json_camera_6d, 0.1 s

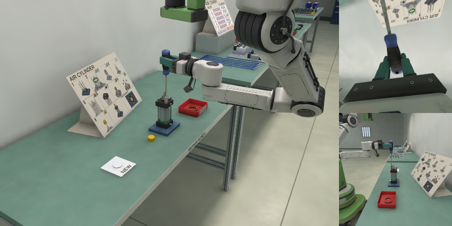R -13 -217 1196, -74 -33 59, -67 34 -66, 32. Base. Camera 684, 1 -89 -45
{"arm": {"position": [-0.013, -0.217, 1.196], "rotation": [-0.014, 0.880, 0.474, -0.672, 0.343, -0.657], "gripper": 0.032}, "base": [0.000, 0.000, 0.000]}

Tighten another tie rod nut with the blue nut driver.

{"arm": {"position": [-0.013, -0.215, 1.198], "rotation": [-0.017, 0.883, 0.469, -0.700, 0.324, -0.637], "gripper": 0.000}, "base": [0.000, 0.000, 0.000]}
